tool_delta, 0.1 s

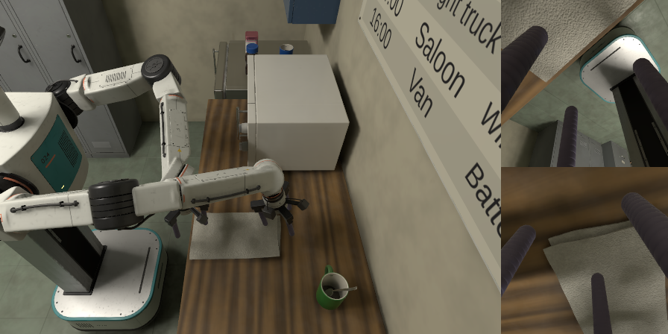R 110 909 553, 25 97 0, 49 -12 -86, 98. L -206 914 551, -2 100 0, -50 -1 -87, 98. Camera 1842, 0 75 66, 100 0 0

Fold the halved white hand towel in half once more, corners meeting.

R481509498502498494500 L507483500500500494500
